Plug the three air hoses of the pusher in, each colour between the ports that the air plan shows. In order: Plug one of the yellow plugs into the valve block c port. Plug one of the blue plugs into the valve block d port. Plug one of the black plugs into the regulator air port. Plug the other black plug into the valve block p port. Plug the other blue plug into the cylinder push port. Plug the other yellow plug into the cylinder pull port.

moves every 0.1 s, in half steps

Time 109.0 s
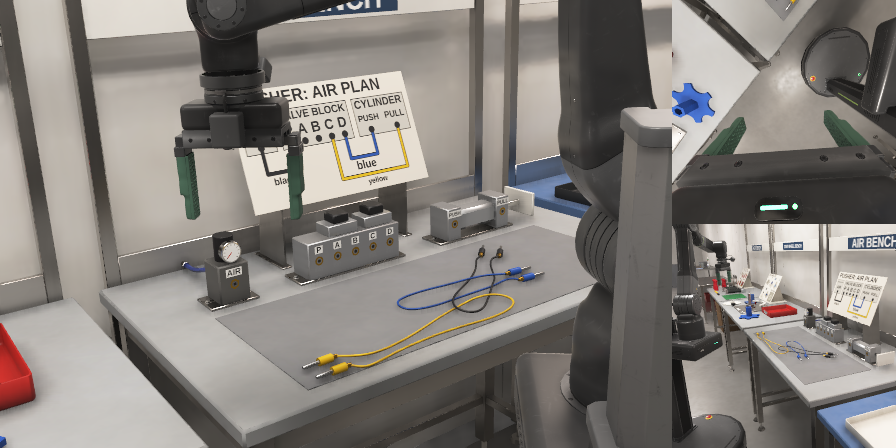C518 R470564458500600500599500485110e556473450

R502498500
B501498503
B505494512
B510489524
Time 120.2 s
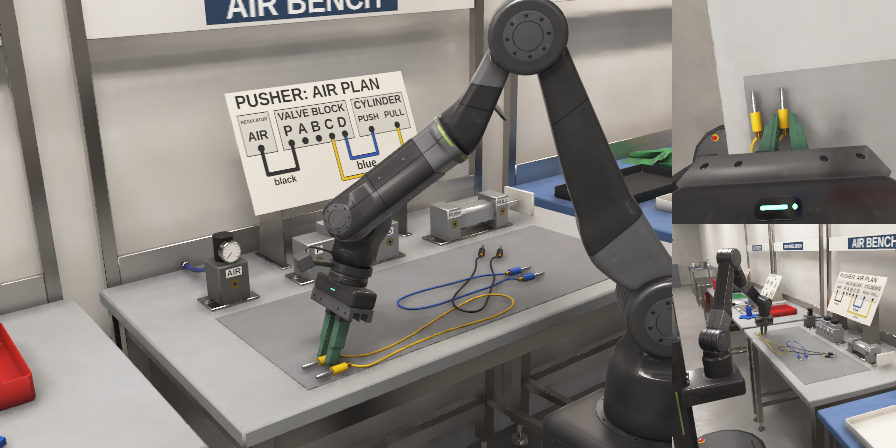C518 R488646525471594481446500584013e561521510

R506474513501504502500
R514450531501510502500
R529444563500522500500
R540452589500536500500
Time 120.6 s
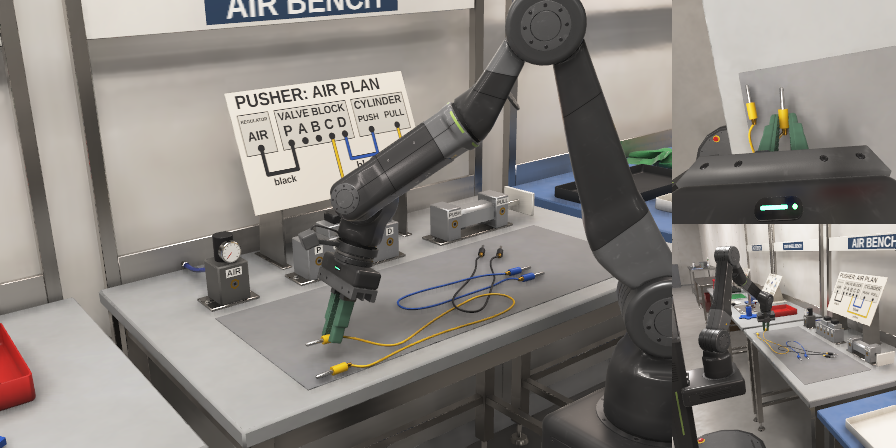C518 R491638533469594484454500589013e569517511

R545464600500548500500
R547476599500552500500
R547484596500556500500
R547488596502558499500
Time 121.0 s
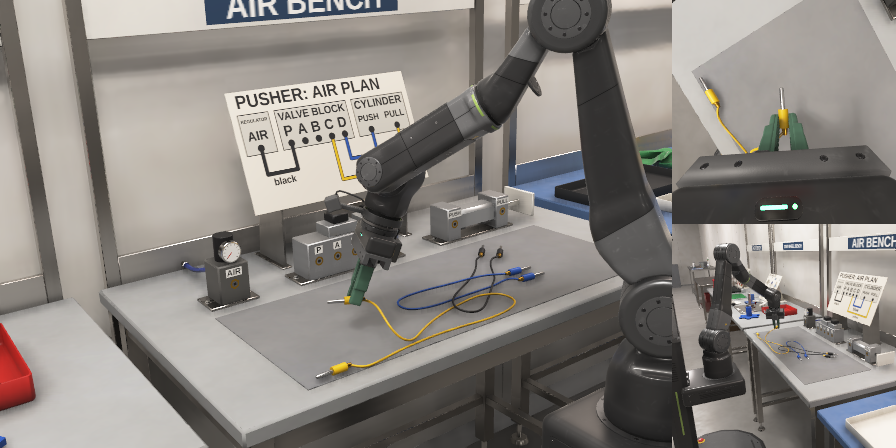C518 R501632554465594496491501600013e578515515

R545492593502558499500
R542494592502560499500
R542496595500560500500
R540498596500560500500
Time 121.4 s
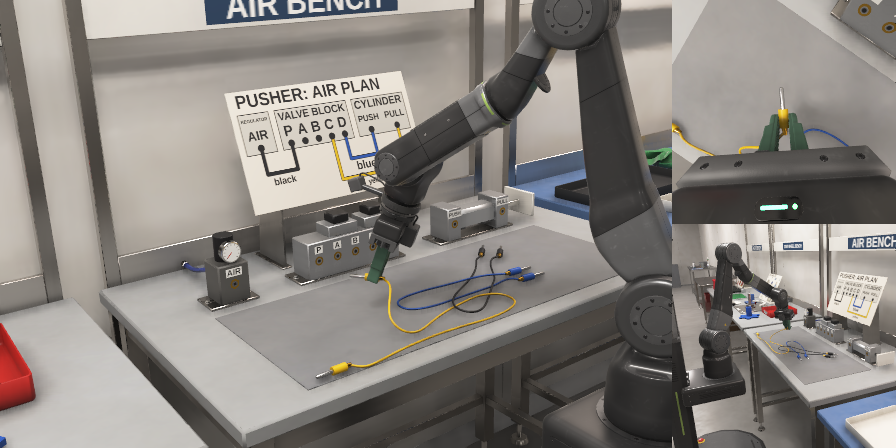C518 R511630575467594511535501594013e580514519

R539502599502558499500
R537504603502556499500
R534510608502554499500
R529514612502550499500
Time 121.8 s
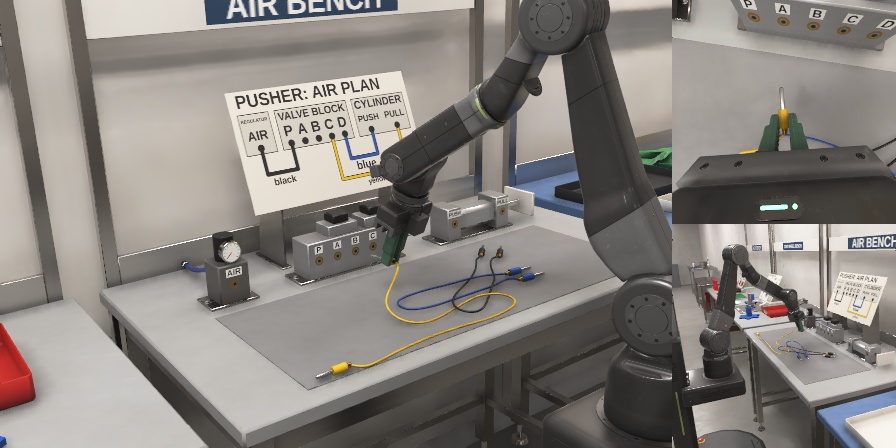C518 R519631598476594524571501570013e577517528

R518518604500538500500
R509520591501524502500
R500520570503512501500
R496514547
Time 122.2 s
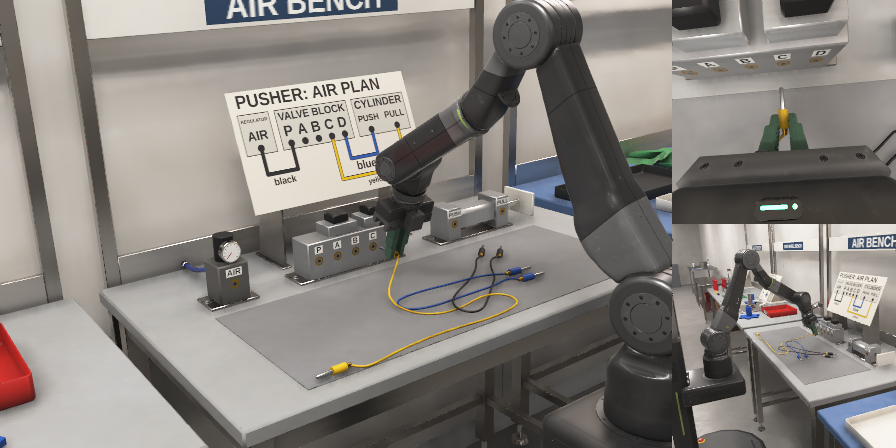C518 R521636618481594528584501555013e572523540

R496506522
hold
hold
hold
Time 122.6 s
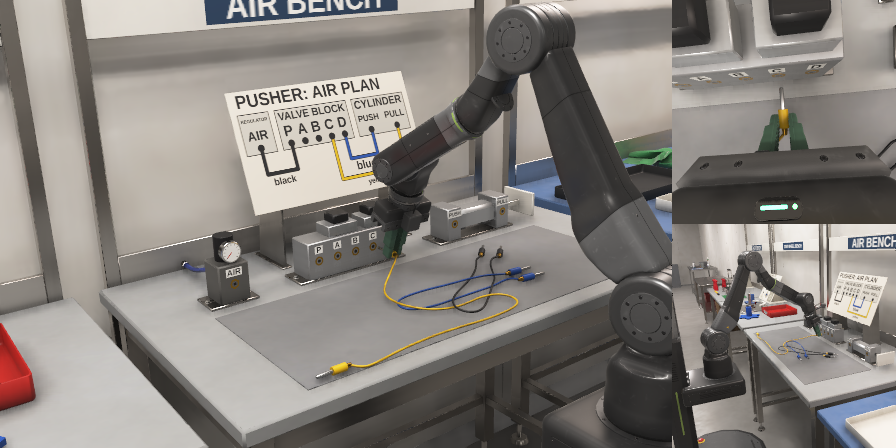C518 R521637621481594529584500555013e570525542

hold
hold
R499500498
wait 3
R498498504
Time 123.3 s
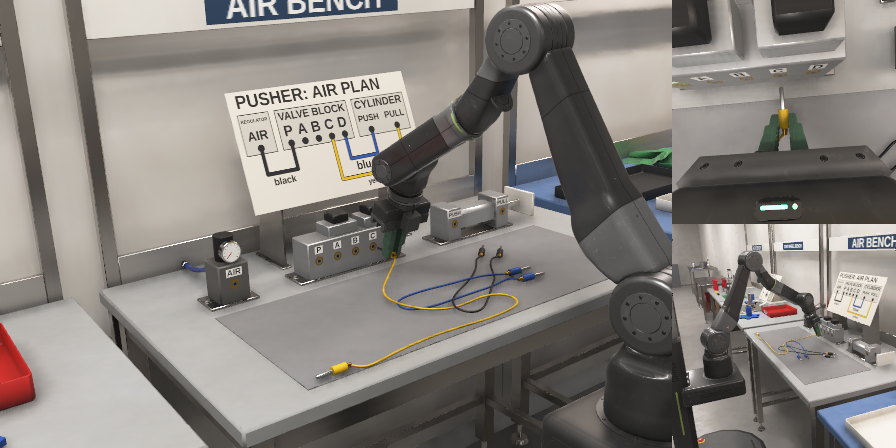C518 R520637621481594529584500555013e570525542

R494500509
R491500511
R492498513
R492498513
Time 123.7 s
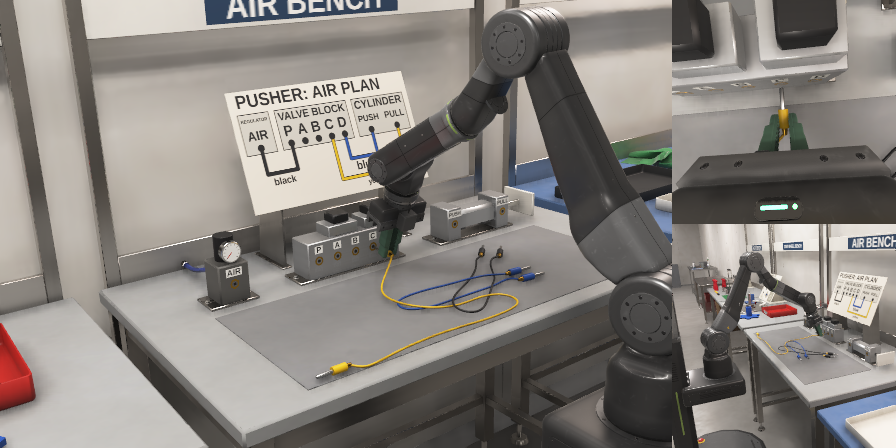C518 R519637623481594529584500555013e569526544

R492498513
R490498514
R490498517
R488498518
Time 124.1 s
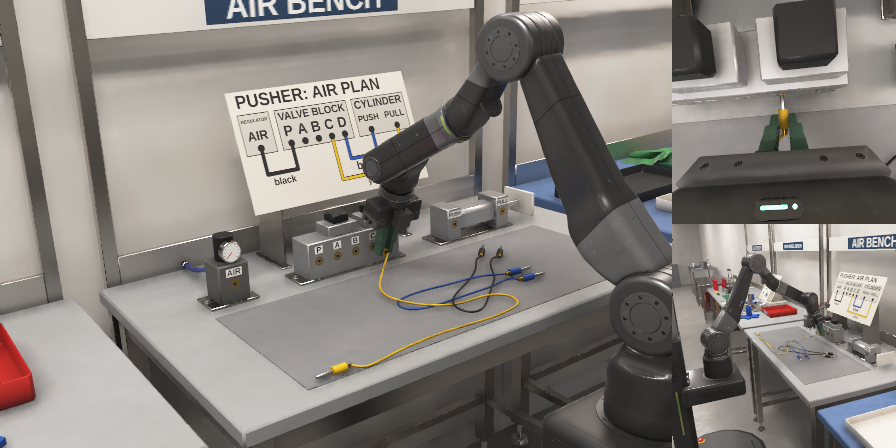C518 R516637626481594528584500555013e567528546

R486498522
R488498521
R486500522
R490500517
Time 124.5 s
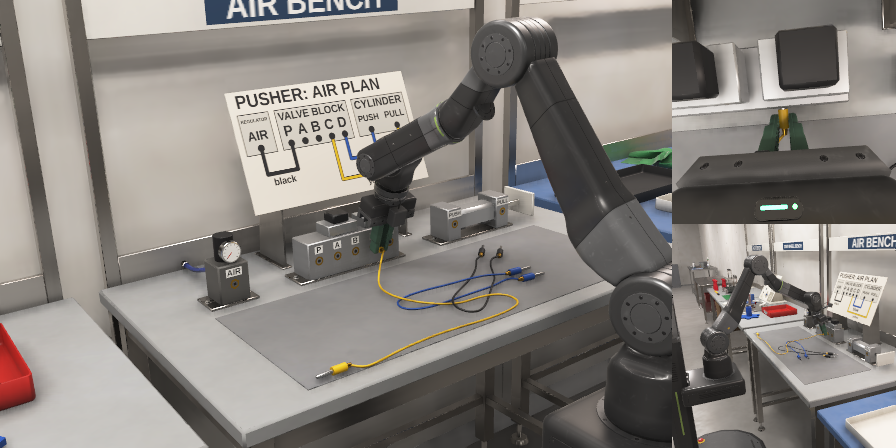C518 R514637630482594528584500555013e565530548

R494500512
hold
R494500509
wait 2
R499500503
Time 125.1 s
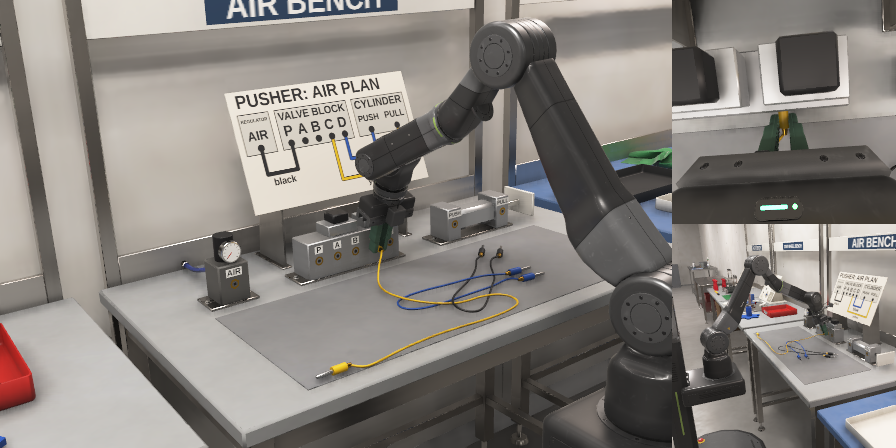C518 R514637630482594528584500555013e565531549

R503500498
R502500496
hold
hold
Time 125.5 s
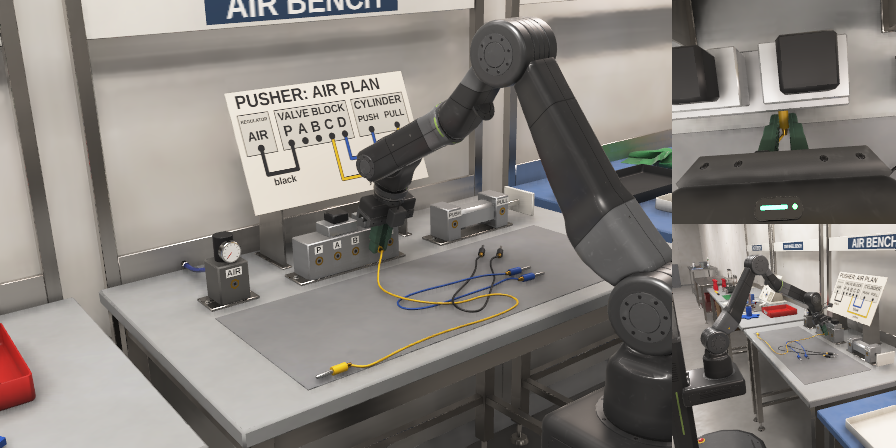C518 R514637630481594529584500555013e565530548

R502498496500500500513
hold
hold
hold
R502498499
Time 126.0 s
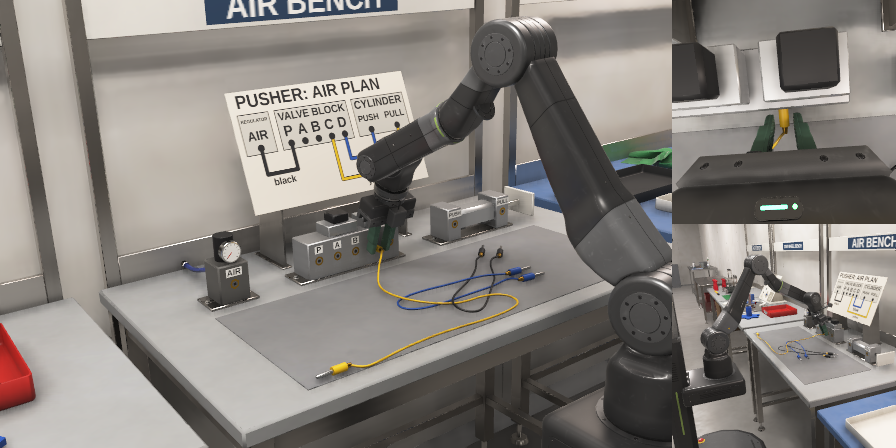C518 R514637630481594529584500555026e566530548

hold
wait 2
R516476489500504500500
R535454481500510500500
R561452472500528500500
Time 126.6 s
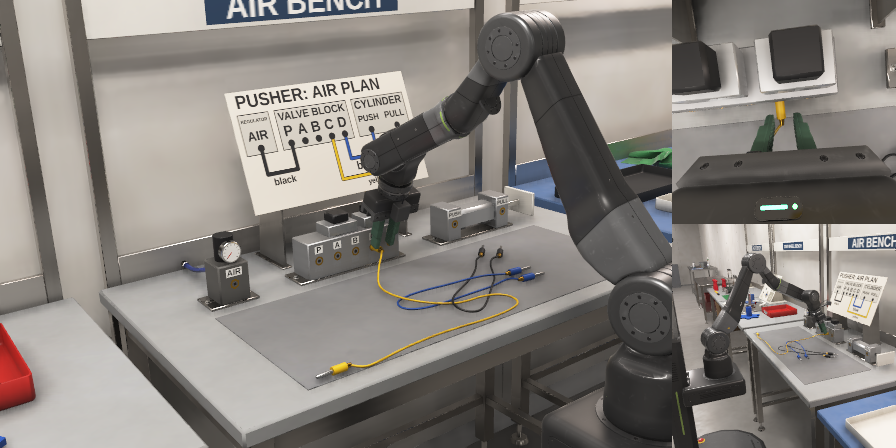C518 R518632628482594529586500552026e569526544

R580466471500546500500
R587478474500558500500
R583488476500562500500
R578496480500564500500
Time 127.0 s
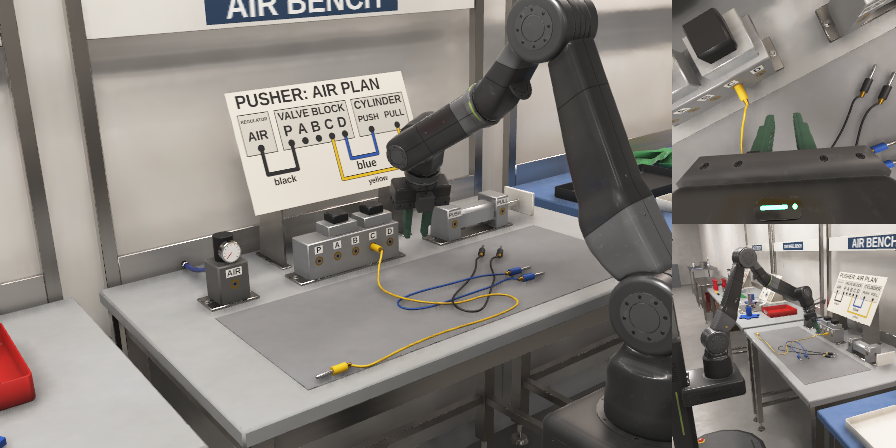C518 R535627622495594534599501513026e578520537

R575498482499564498500
R572502482499564498500
R572504482500564500500
R573506483500564500500
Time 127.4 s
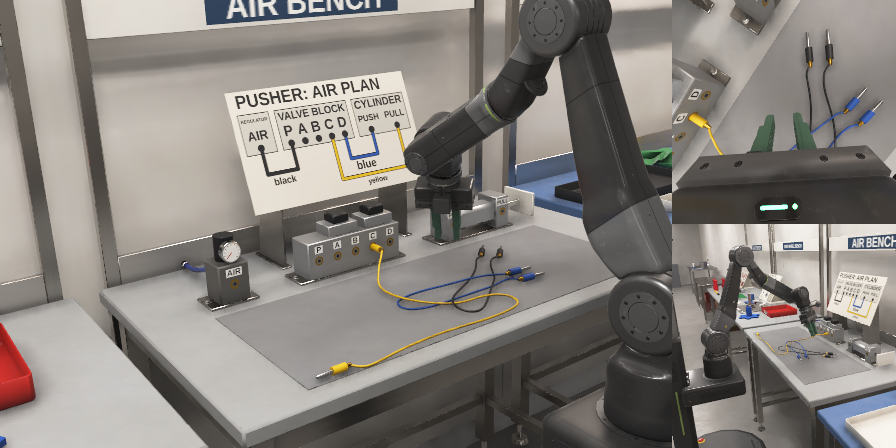C518 R551628618511594532594501465026e581518535

R575508482500564500500
R577512481499564498500
R580516481499562498500
R577522481502554499500
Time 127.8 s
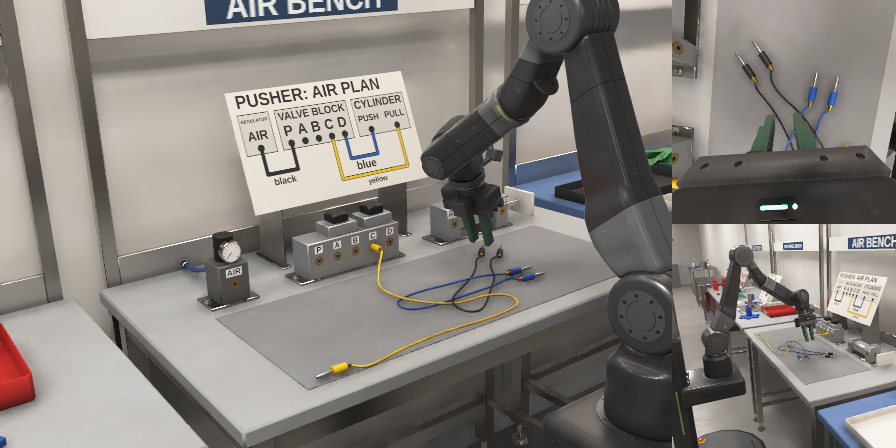C518 R566630615524594524571500429026e584518536

R571524480502544499500
R556522483500528500500
R540518487500514500500
R522510492500506500500
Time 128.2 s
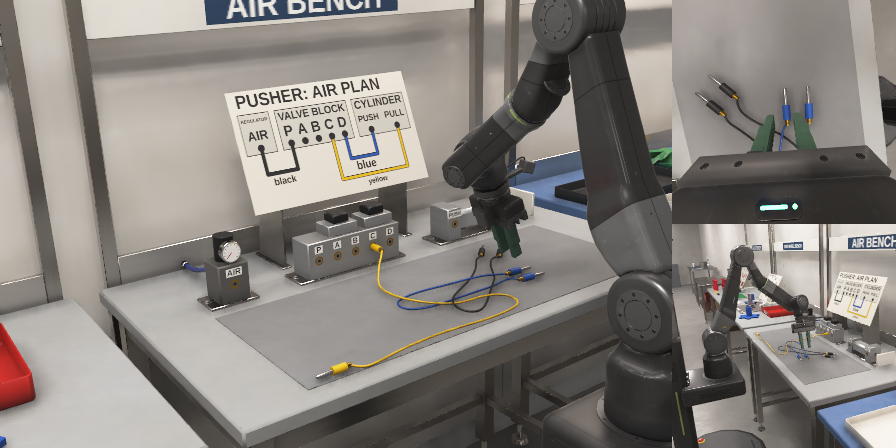C518 R580635611529594517548500412026e587518538

hold
hold
hold
R501510502
R503522501
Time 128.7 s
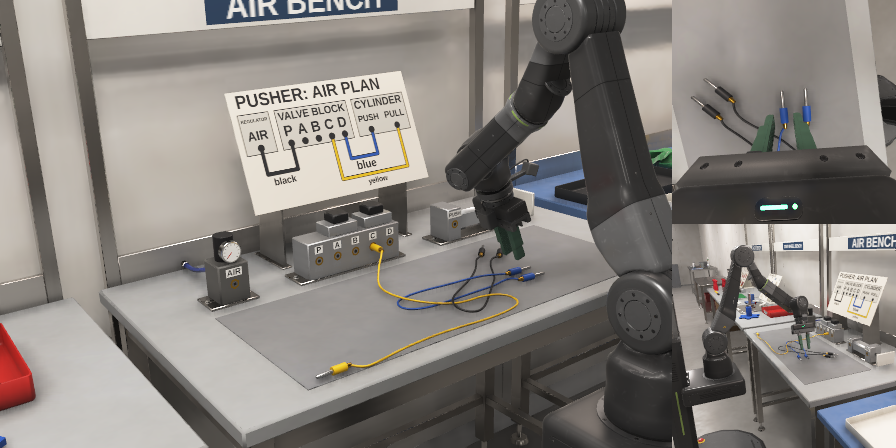C518 R582637611530594516547500412026e586518539

R503528501
R501528502
R500526500
R502522499
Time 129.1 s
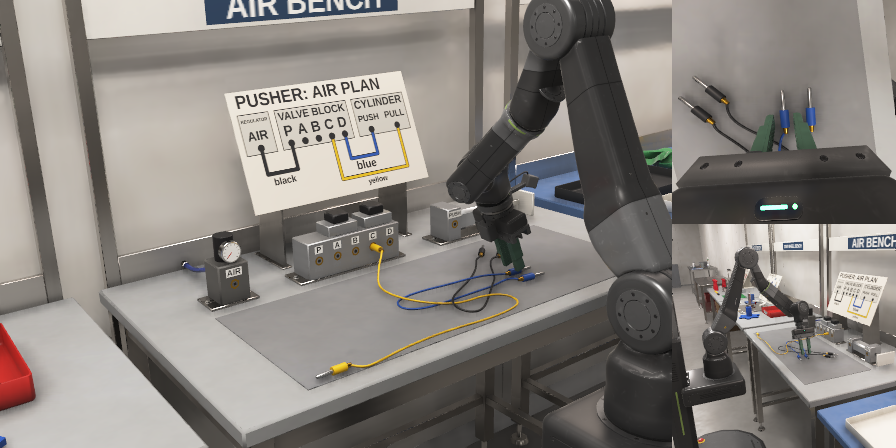C518 R582642611530594516547500412026e584520543

R502516499
R502510499
R501506497
hold
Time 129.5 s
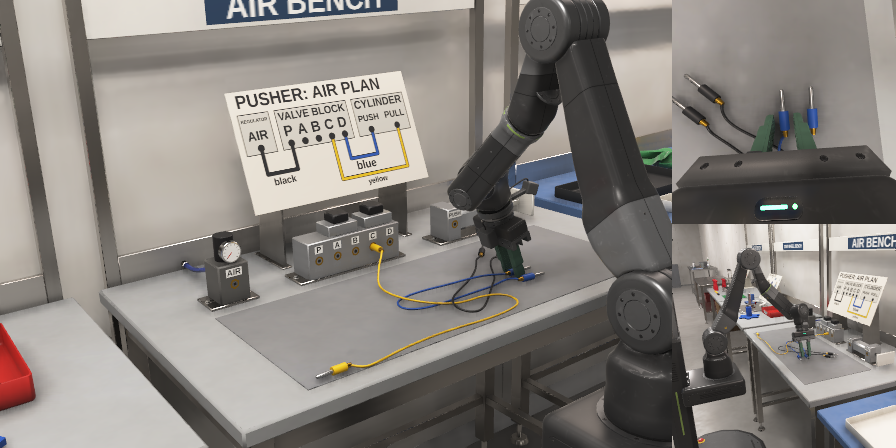C518 R582646611530594516547500412026e583522545

hold
R501498497500500500474
hold
hold
hold
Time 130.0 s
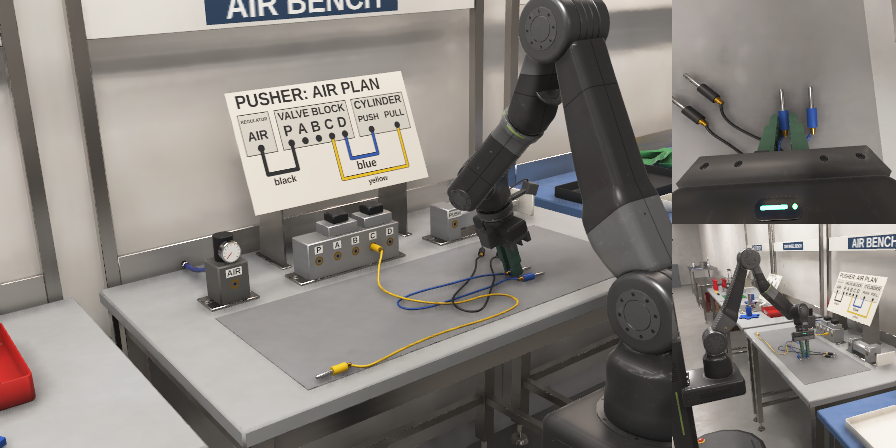C518 R582646611530594516547500412014e583521545

hold
hold
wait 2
R492474503500494500500
R481448504500484500500
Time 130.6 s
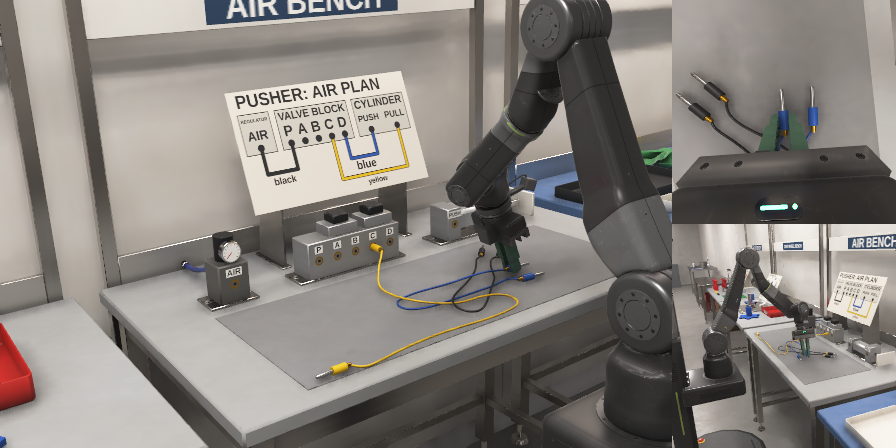C518 R581642612529594517550500413013e584521543

R463442503500466500500
R447450505500448500500
R440462508500438500500
R440474505500436500500
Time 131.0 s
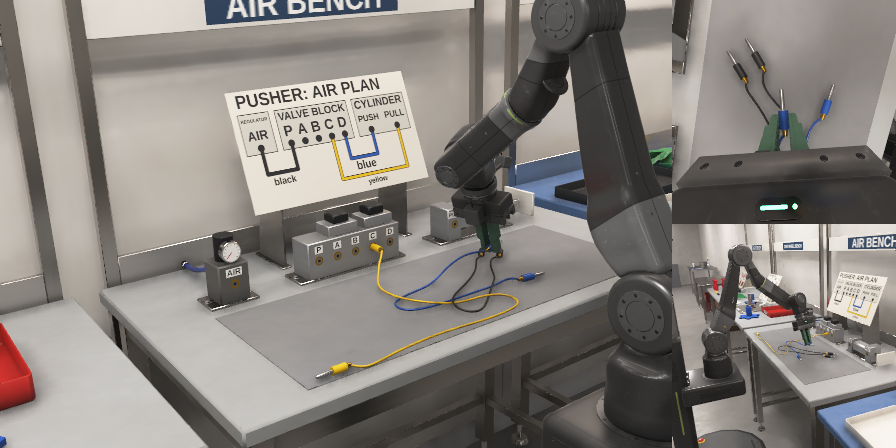C518 R569633613521594527580500440013e585517535

R442484504500436500500
R445488504500434500500
R446492506500434500500
R444494507499436503500
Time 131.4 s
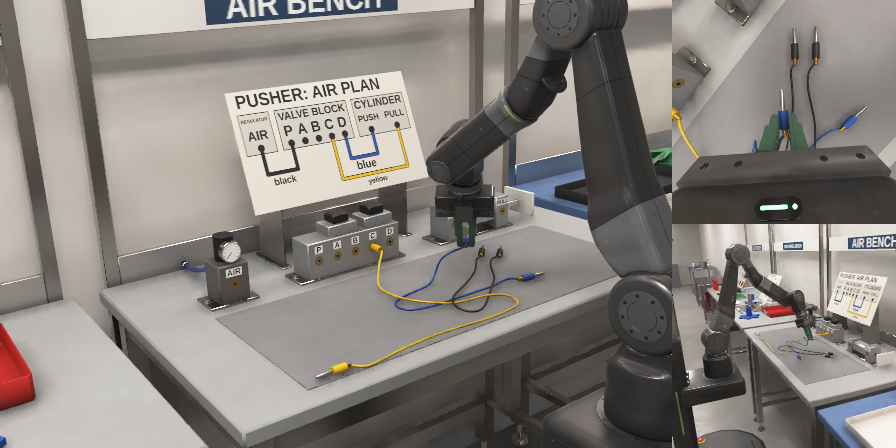C518 R556631614506594534599499486013e585516532

R442498508499436503500
R442502511500434500500
R439506518500434500500
R435510523500438500500
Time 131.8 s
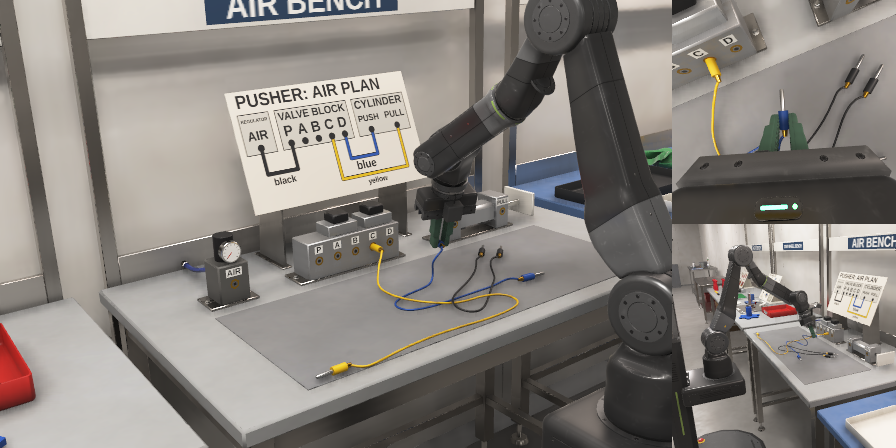C518 R543631618489594532594500534013e583518535

R437516529500450500500
R441522534500462500500
R452520533501478502500
R468516527
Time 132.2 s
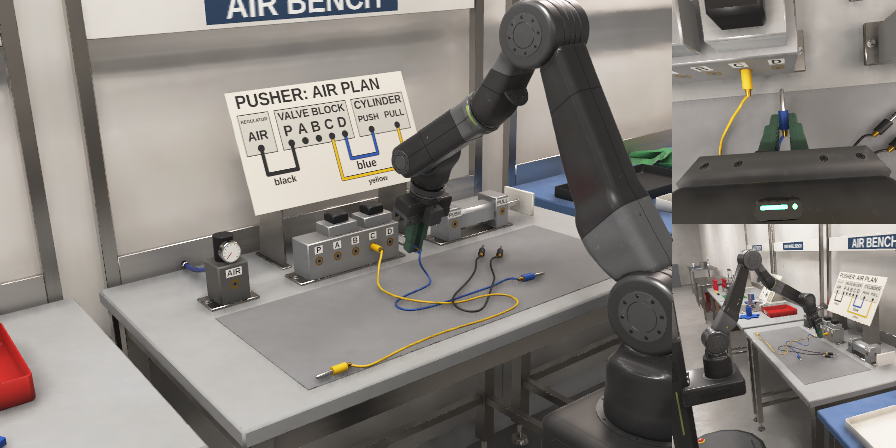C518 R531636625481594528583500555013e576523543

R486508515
hold
hold
hold
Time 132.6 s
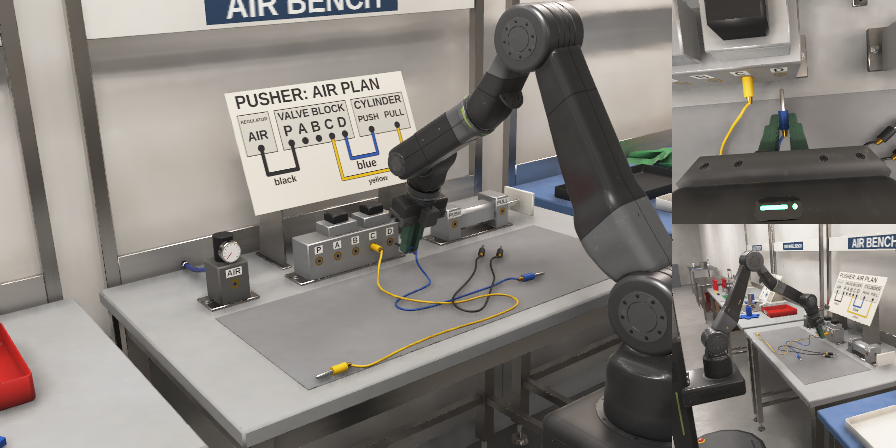C518 R530637627481594529583500555013e574525545

R496500505
R492500513499502498500
R492500513
R492498513
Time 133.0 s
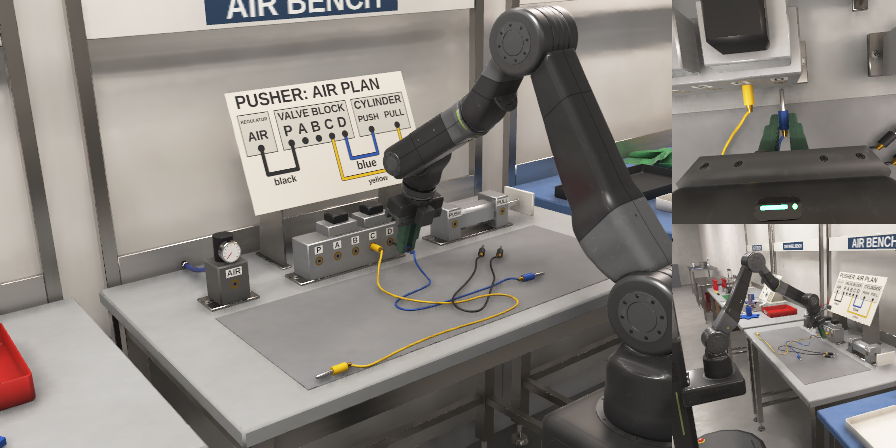C518 R528637629482594528584500555013e573526546

R492498513501500502500
R492498513
R491498516
R489498520
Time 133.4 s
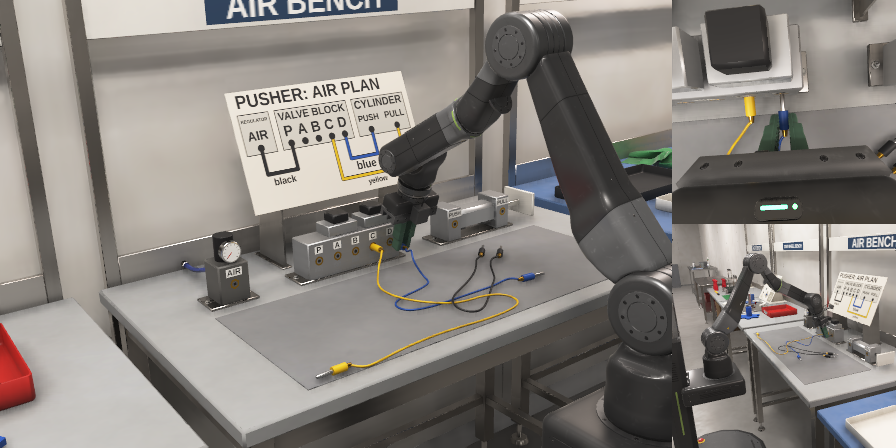C518 R526637632482594528584500555013e571528549

R489500520
R488500521
R489500520
R488500521
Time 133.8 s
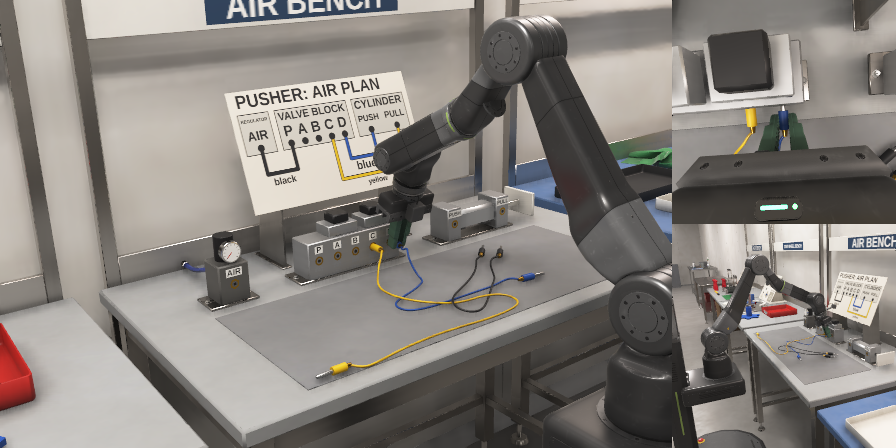C518 R524637636482594527584500555013e570530551

R489500520
R492500513
hold
hold
R499500503
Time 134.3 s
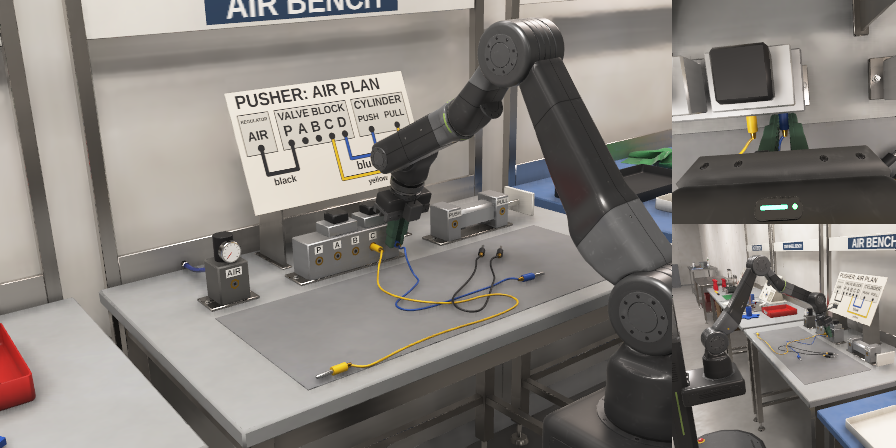C518 R523637637482594527584500555013e569531552

R503500498
R505500497
hold
hold
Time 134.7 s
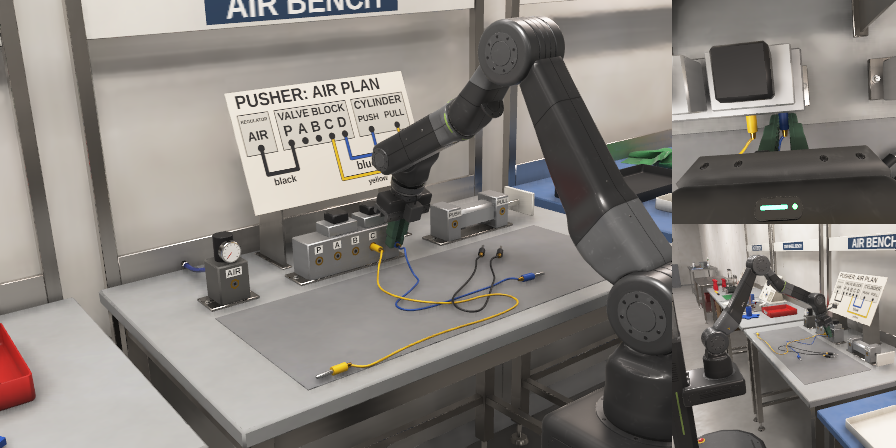C518 R523637637481594529584500555013e569530551

R503498498499500498513
hold
hold
hold
